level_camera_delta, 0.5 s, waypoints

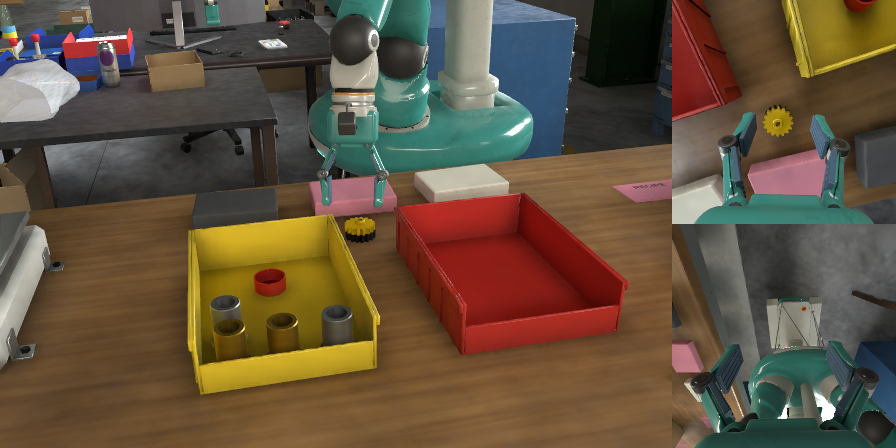R -262 218 1448, 0 100 0, -19 0 98, 96. L 11 413 956, -4 97 -23, -99 0 15, 66. Camera 484, -2 43 90, 100 3 0

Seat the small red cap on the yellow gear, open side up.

R500500499 L429474407500501500500
